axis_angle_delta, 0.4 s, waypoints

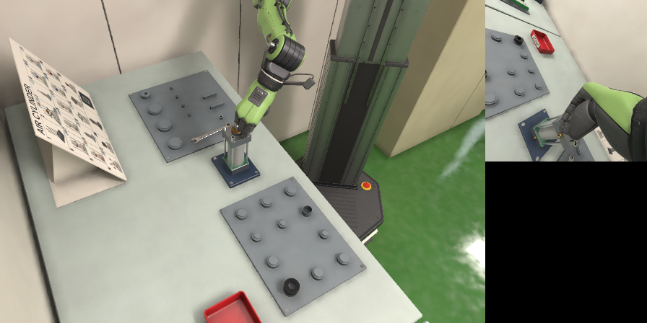R 382 -374 159, -16 -18 -97, 88 -48 -5, 0, tips 15 37 123, 17 56 124, 6 45 64, -10 42 56. Base. Camera 1085 -334 881, -64 -5 -77, -11 99 3

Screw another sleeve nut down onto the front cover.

position: 0.0 -0.1 0.0; rotation: -0.99 0.03 0.15 0.3; gripper: 0.6; thumb: 0.0 -0.5 0.1; index: -0.2 0.6 0.2; middle: 0.0 -0.1 0.7; ring: 0.0 -0.2 0.6
base: 0.0 0.0 0.0
